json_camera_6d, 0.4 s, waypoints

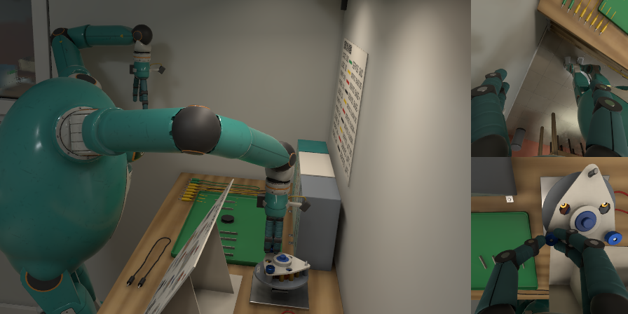R 91 221 1252, -6 95 31, -7 31 -95, 11, tips 0 -14 145, 12 14 146, -12 14 146. L -336 -196 1788, -7 95 31, 34 32 -89, 126, tips 0 75 145, 12 -74 147, -12 -74 147. Base. Camera 691, 7 -95 -31
{"right": {"position": [0.091, 0.221, 1.252], "rotation": [0.996, 0.081, -0.044, -0.067, 0.307, -0.949], "gripper": 0.011, "thumb": [0.000, -0.014, 0.145], "index": [0.012, 0.014, 0.146], "middle": [-0.012, 0.014, 0.146]}, "left": {"position": [-0.336, -0.196, 1.788], "rotation": [0.939, -0.048, 0.341, 0.338, 0.318, -0.886], "gripper": 0.126, "thumb": [0.000, 0.075, 0.145], "index": [0.012, -0.074, 0.147], "middle": [-0.012, -0.074, 0.147]}, "base": [0.000, 0.000, 0.000]}

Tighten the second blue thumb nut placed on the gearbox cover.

{"right": {"position": [0.091, 0.220, 1.252], "rotation": [0.856, 0.212, -0.472, -0.514, 0.235, -0.825], "gripper": 0.000, "thumb": [0.000, 0.006, 0.135], "index": [0.012, -0.001, 0.139], "middle": [-0.012, 0.000, 0.140]}, "left": {"position": [-0.336, -0.196, 1.788], "rotation": [0.939, -0.048, 0.341, 0.338, 0.317, -0.886], "gripper": 0.126, "thumb": [0.000, 0.075, 0.145], "index": [0.012, -0.074, 0.147], "middle": [-0.012, -0.074, 0.147]}, "base": [0.000, 0.000, 0.000]}
